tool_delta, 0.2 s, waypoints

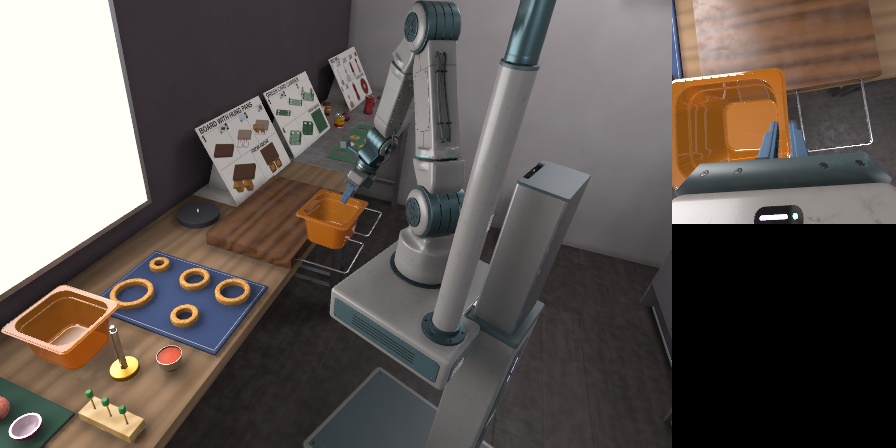R 76 667 1160, -37 92 12, 42 5 91, 14. Base. Camera 833, 4 55 83, 100 -7 0

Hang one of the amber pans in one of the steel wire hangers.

R491490502503500495486
